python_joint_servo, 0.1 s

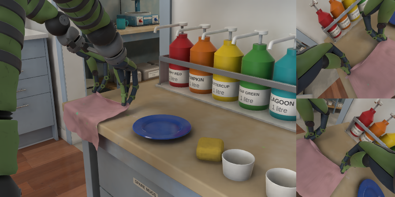R joints -67 42 -34 103 -22 20 41, 564 133 902, 0 -1 -100, 96 28 -1, 0, tips 14 32 146, 23 42 144, 6 44 144. L joints -16 9 -24 121 4 15 -34, 564 301 902, 0 0 -100, -96 28 0, 0, tips 14 -32 146, 23 -44 144, 6 -45 144. Torso joints 341. Camera 25 -624 1234, 60 72 -33, 77 -64 -1
right.servo_j([-1.166, 0.733, -0.595, 1.797, -0.383, 0.354, 0.716])
right.gripper.move(0.000)
right.move_thumb(0.014, 0.032, 0.146)
right.move_index(0.023, 0.042, 0.144)
right.move_middle(0.006, 0.044, 0.144)
left.servo_j([-0.273, 0.153, -0.426, 2.118, 0.074, 0.256, -0.587])
left.gripper.move(0.000)
left.move_thumb(0.014, -0.032, 0.146)
left.move_index(0.023, -0.044, 0.144)
left.move_middle(0.006, -0.045, 0.144)
torso.move(0.341)

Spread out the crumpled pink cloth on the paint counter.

right.servo_j([-1.015, 0.799, -0.515, 1.652, -0.364, 0.374, 0.634])
right.move_thumb(0.015, 0.035, 0.146)
right.move_index(0.023, 0.039, 0.143)
right.move_middle(0.006, 0.044, 0.143)
left.servo_j([-0.183, 0.286, -0.347, 1.965, 0.179, 0.276, -0.669])
left.move_thumb(0.015, -0.035, 0.145)
left.move_index(0.023, -0.042, 0.143)
left.move_middle(0.006, -0.044, 0.143)
